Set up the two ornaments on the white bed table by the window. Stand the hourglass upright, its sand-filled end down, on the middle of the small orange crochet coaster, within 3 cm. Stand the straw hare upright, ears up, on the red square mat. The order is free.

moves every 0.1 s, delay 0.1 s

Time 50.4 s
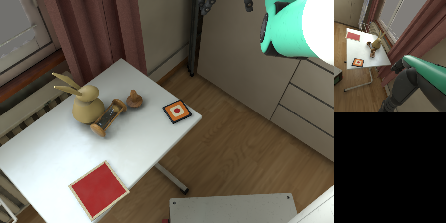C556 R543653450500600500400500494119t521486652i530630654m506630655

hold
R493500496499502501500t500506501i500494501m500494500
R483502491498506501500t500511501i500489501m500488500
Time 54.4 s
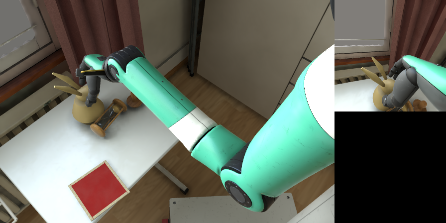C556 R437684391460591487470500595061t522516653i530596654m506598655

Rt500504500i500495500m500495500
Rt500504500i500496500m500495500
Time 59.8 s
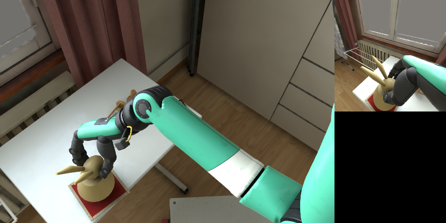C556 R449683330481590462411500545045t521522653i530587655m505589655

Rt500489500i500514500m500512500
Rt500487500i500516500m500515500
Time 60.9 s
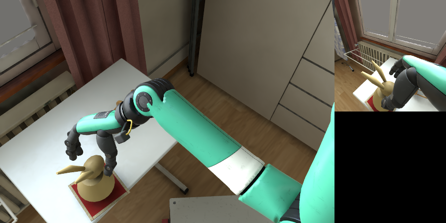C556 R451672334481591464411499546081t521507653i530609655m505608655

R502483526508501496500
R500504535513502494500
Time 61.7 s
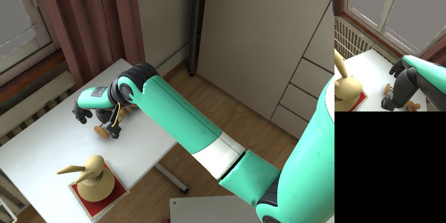C556 R450684364497600502414496550082t521507653i530609655m505609655

R499517524512502495500
R499515521511501496500
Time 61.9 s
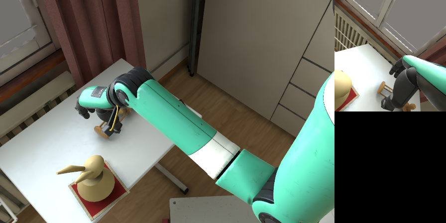C556 R450688370501599511414495551082t521507653i530609655m505609655

R499513518509501497500
R499510514507501497500
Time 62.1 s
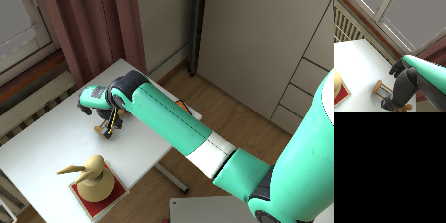C556 R450691374503598518414493551082t521507653i530609655m505609655

R499506508
hold
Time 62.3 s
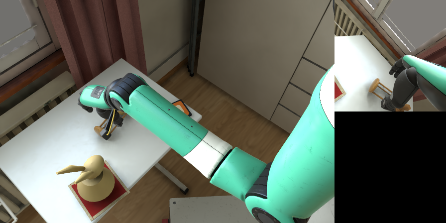C556 R450692376505598521415493552082t521507653i530609655m505609655

R501500500501500500500
hold
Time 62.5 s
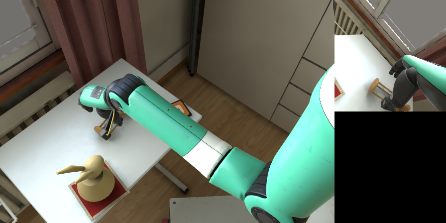C556 R450692376505598521415493552082t521507653i530609655m505609655

hold
R500510501t500502500i500497500m500497500
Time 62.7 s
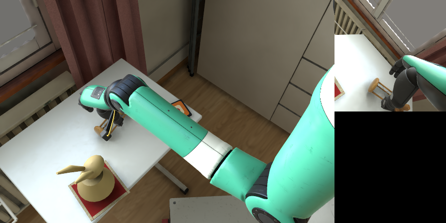C556 R450692376505598522415493551082t521507653i530609655m505609655

R501521502500499500500t500505500i500495500m500495500
R501525503i500495500
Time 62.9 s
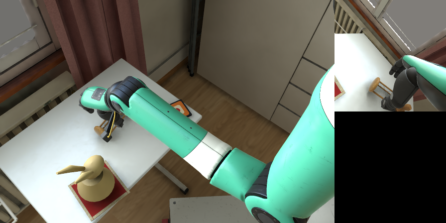C556 R450697377505598522414493551078t521508653i530607655m505606655

R501525503t500504500i500495500m500495500
R501522502t500504500i500495500m500495500
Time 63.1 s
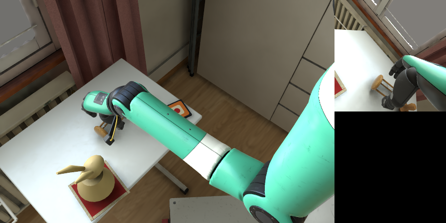C556 R451704378505598521414493551071t521512653i530603655m505603655

R501518502i500495500m500495500
R501514502t500504500i500495500m500495500
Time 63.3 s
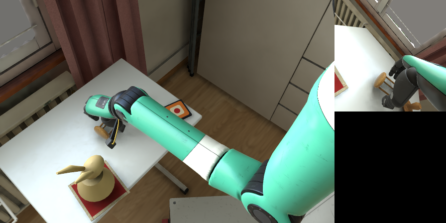C556 R451707378505598522414493551066t521513653i530600655m505600655

R501511502t500504500i500495500m500494500
R500506501t500504500i500495500m500494500
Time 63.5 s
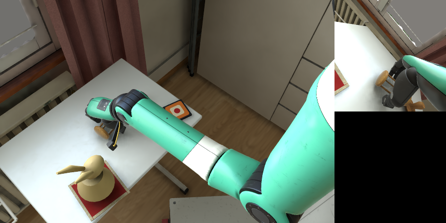C556 R451710378505598522414493551059t521516653i530597655m505596655

Rt500504500i500495500m500494500
Rt500504500i500495500m500494500
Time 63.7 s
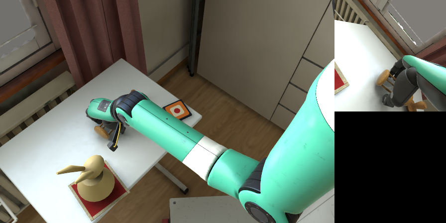C556 R451710378505598522414493551054t521518653i530593655m505592655

Rt500504500i500495500m500494500
Rt500505500i500495500m500494500
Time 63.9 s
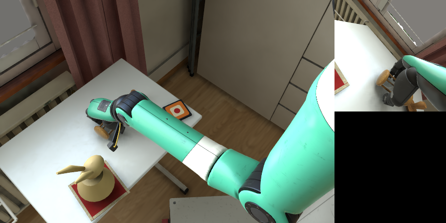C556 R451710378505598522414493551048t521521653i530590655m506588655

Rt500505500i500495500m500494500
Rt500505500i500495500m500494500
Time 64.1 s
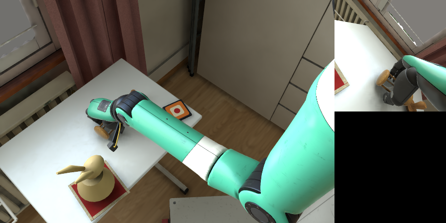C556 R451710378505598522414493551041t521524653i530587655m506584655

Rt500505500i500495500m500494500
Rt500505500i500495500m500494500
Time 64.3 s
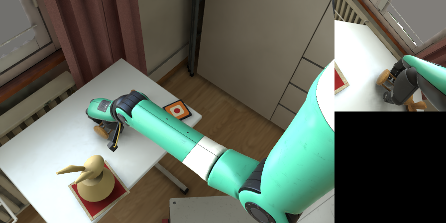C556 R451710378505598522414493551035t521527653i530584655m506581655

Rt500505500i500495500m500494500
Rt500506500i500495500m500494500
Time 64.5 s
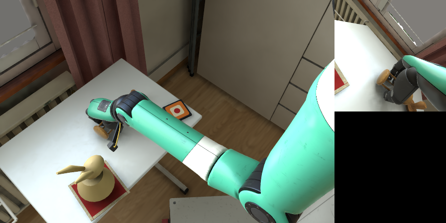C556 R451710378505598522414493551032t521528654i530582655m506578655

Rt500501500i500500499m500497500
Rt500506499i500496499m500498499
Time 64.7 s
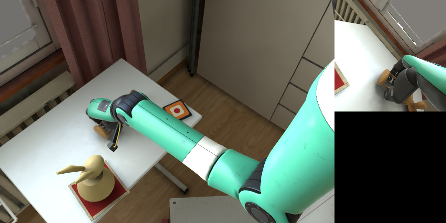C556 R451710378505598522414493551028t521530654i530581654m506575655

Rt501510497i500494498m500498498
Rt501514497i500491498m500497498
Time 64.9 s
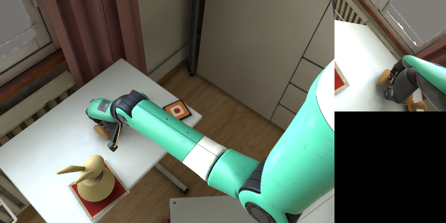C556 R451710378505598522414493551020t522536652i530578654m506574654

hold
Rt500507499i500492498m500497499
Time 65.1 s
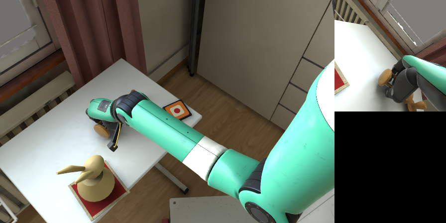C556 R451710378505598522414493551015t522539651i530577654m506573653

Ri500491498m501497499
Rt501505499i499491498m501497500
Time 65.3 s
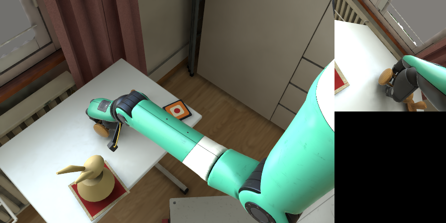C556 R451710378505598522414493551009t522542651i530572653m506571653

Rt501506499m500497500
R500498500t500506499i500498500m500497500
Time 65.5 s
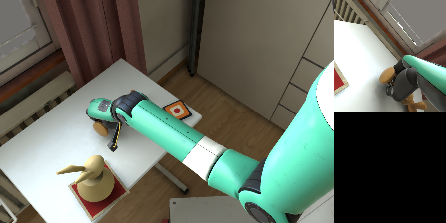C556 R451710378505598522414493551005t522544651i529569652m506569653

R500490500i500498500m500497500
R500479500499500501500t500505499i500496500m500497500
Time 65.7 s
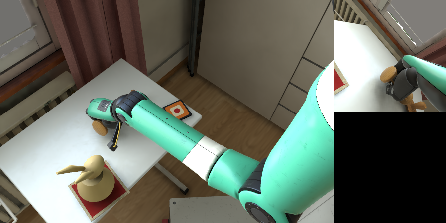C556 R451708378505597522414493551002t522546651i530569652m506568653

R501469500t500505499i500495499m500497499
R501461501498501502500t500506499i500495499m500497499
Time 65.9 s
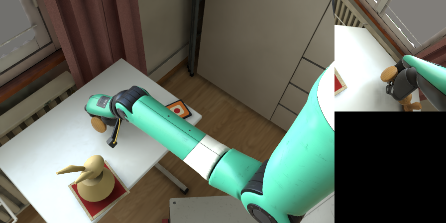C556 R451699378503598521414492551002t522545651i530568653m506567653

R504454502496503504500t500507498m500497499
R508452503495504506500i500495499
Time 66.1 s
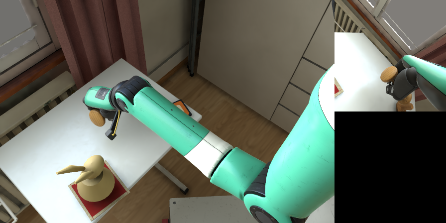C556 R452688379500598517416490553002t522546651i530568653m506567653

R514464505493505509500t500508498
R519479507490506512500m500497499
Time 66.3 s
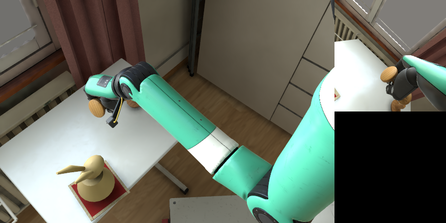C556 R454683379495599514418488556002t522545651i530568653m506566653

R522491508489507514500
R522498508490508514500
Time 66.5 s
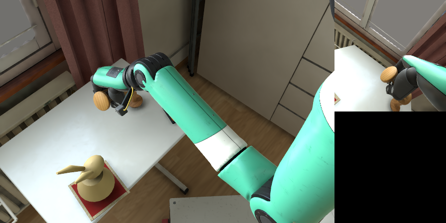C556 R460680381482598504424484563002t522545651i530568653m506566653

R522502508490508513500
R522503507489507513500
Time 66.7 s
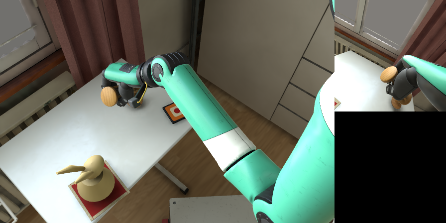C556 R463681382474597499428482567002t522545651i530568653m506566653

R522502507490507513500
R522503507490507513500
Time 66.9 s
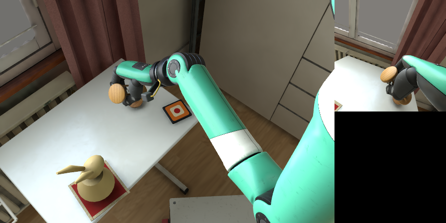C556 R468681384462592491435480574002t522545651i530568653m506566653

R522503507490507513500
R522503507490508513500
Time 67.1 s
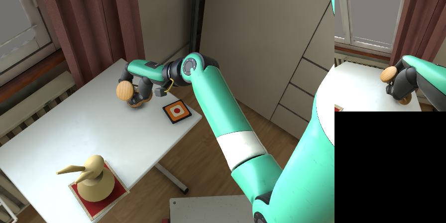C556 R472681385454588487440480577002t522545651i530568653m506566653

R522503506490508513500
R522504506490507513500
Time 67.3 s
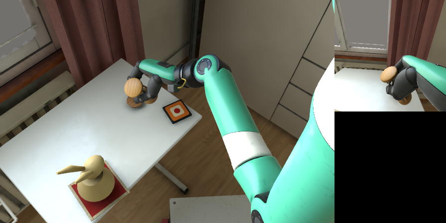C556 R477682387442580483449481584002t522545651i530568653m506566653

R522504507490507512500
R522504507489507513500
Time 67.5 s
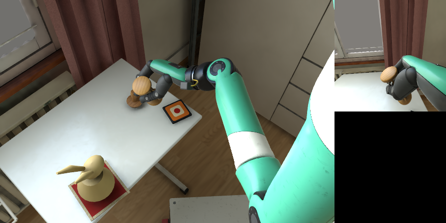C556 R482682388434572480455483588002t522545651i530568653m506566653

R521504506489507513500
R521504506490507513500
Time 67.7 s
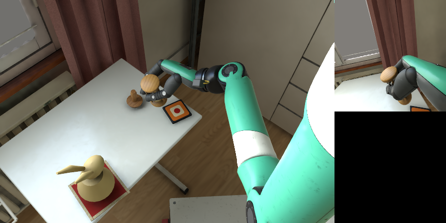C556 R485682389427565478460485590002t522545651i530568653m506566653

R521504505490507513500
R521504505490507512500
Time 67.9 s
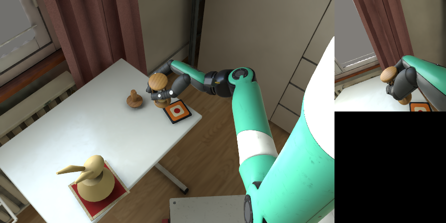C556 R490683391420555478466488593002t522545651i530568653m506566653

R520503505490507512500
R519503505490506512500
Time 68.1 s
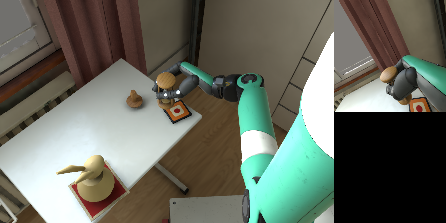C556 R495683392412543479474494596002t521545651i530568653m506566653

R517504505491505511500
R515505504493505509500
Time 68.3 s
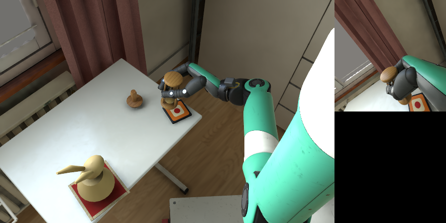C556 R498684393409536479477498597002t521545651i530568653m506566653

R512509503494504507500
R509514502495503506500
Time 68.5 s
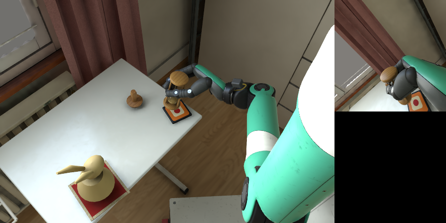C556 R500685394406529481480501598002t521545651i530568653m506566653

R505517502497502503500
R501517500499501501500
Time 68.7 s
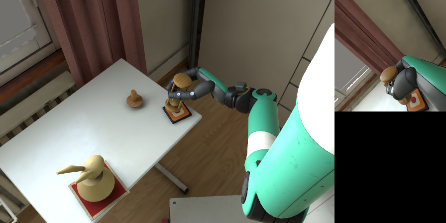C556 R502690394405526482482503598002t521545651i530568653m506566653

R500511499
hold
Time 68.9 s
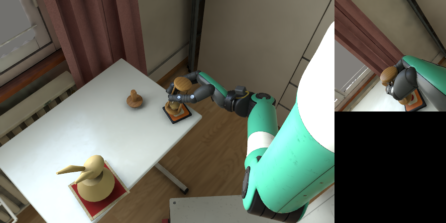C556 R502692394405525482482503598002t521545651i530568653m506566653

hold
hold
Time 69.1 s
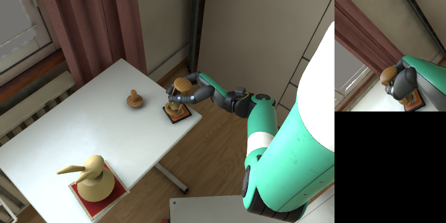C556 R502692394405525482482503598002t521545651i530568653m506566653

R500500500500500499500
R500501500502500497500t501508498i500494498
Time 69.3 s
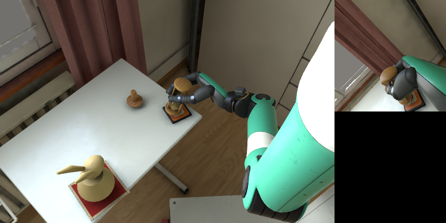C556 R502692394405526482482503598002t521545651i530568653m506566653

R501501499503500496500
R501502499504500496500
